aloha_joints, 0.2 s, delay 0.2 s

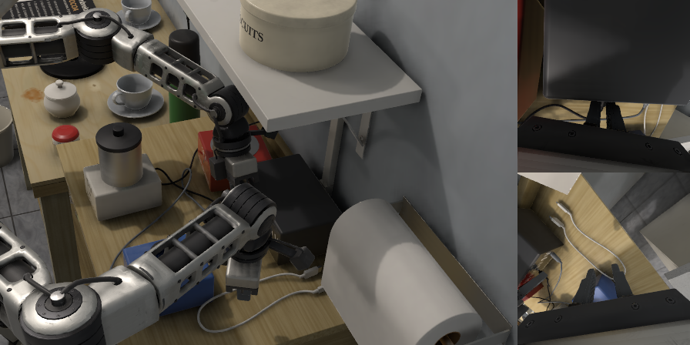R joints 116 71 -115 101 -74 76 -124, 443 -335 104, 12 21 -97, -46 -85 -24, 30. L joints 93 -5 -103 54 -72 65 -125, 526 -112 42, 5 -30 -95, 0 -96 30, 10. Torso joints 430. Camera 130 -1008 954, 33 69 -64, 92 -38 6
[1.622, -0.082, -1.804, 0.935, -1.258, 1.133, -2.175, 0.09, 2.019, 1.242, -2.005, 1.766, -1.296, 1.332, -2.173, 0.27, 0.430]

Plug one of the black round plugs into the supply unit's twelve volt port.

[1.603, -0.120, -1.793, 0.824, -1.250, 1.152, -2.242, 0.00, 2.015, 1.237, -2.006, 1.757, -1.293, 1.329, -2.178, 0.27, 0.430]
